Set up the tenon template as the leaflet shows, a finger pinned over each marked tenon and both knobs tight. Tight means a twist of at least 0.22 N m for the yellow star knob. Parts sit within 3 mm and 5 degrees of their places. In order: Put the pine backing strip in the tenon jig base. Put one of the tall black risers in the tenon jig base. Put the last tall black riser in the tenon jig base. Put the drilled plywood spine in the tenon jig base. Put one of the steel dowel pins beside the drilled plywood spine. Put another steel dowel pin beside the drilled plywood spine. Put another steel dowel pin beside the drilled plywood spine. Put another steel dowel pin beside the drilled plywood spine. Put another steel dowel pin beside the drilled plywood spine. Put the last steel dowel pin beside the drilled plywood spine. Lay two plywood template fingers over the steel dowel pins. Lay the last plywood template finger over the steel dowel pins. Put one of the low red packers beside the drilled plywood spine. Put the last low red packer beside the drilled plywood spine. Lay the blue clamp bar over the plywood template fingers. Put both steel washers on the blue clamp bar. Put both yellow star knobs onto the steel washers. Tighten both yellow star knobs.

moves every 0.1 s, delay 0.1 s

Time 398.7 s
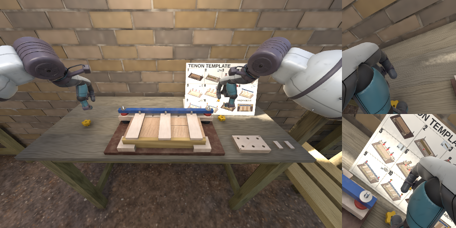C536 R564572372500600500489500599034t522521638i523596641m509554593e646548267 L399573368501600500537500407035t523480640i523404641m509446593e329534259

R512509501500499500500t501499501 L472512499500491501500
R509510501 L476514499500493501500
R507509502 L480514498500495501500
R506509502 L485513498500496500500
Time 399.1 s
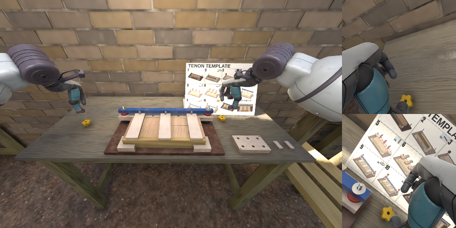C536 R568576372500600500488500599035t523520639i523596641m509554593e647550264 L389578367500600500546500411035t523480640i523404641m509446593e328536254

R504508501 L488510499500496500500
R503505500 L492507501
R502503500 L495504501
L497502500
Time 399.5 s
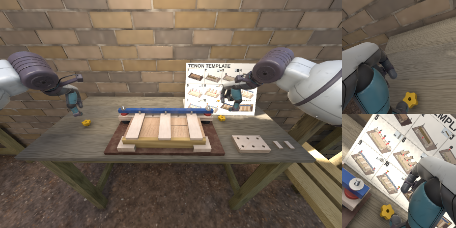C536 R570578372500600500488500599035t523520639i523596641m509554593e648551263 L385581367500600500549500413035t523480640i523404641m509446593e327537252

L499501500
R500500500
L500500500500499500500
hold
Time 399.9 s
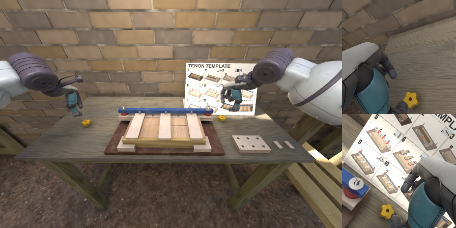C536 R570579373500600500488500599035t523520639i523596641m509554593e648551263 L385582367500600500550500413035t523480640i523404641m509446593e327537252

L500500500500500500500
Lt501501501i500498502m499500502
Lt501508507i501490509m499498516
Lt501520513i503478513m498483542
Lt498527511i504476510m497446556
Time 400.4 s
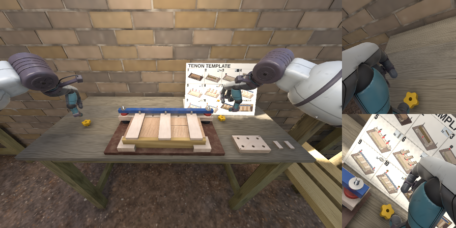C536 R570579373500600500488500599035t523520639i523596641m509554593e648551263 L385582367500600500550500413051t524489648i524391651m508444612e327537252

Lt500524504i506482503m498436542
Lt499514499m499448518
Lt499506499i503494499m500475502
Lt498503499m500486500
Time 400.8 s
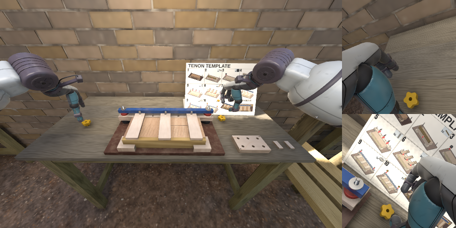C536 R570579373500600500488500599035t523520639i523596641m509554593e648551263 L385582367500600500550500413117t522513652i530373654m505378654e327537252

Lt499501500
hold
Rt500500501i500501501m500500501
Rt501496505i500508507m499501512
